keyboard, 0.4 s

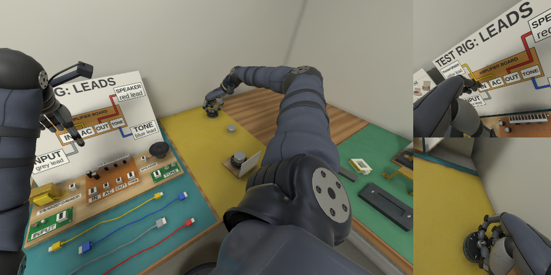R 31 460 689, 0 100 0, -97 0 22, 1, tips 9 35 107, 25 57 109, 6 44 75, -10 41 66, -21 40 60. L -380 291 329, 0 100 0, 78 0 -62, 96, tips 15 12 123, 21 -106 124, 4 -106 125, -13 -107 122, -28 -104 102. Camera 480, 0 68 73, 100 0 0

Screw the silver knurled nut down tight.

R> z5 thumb -4 -7 1 index 3 9 3
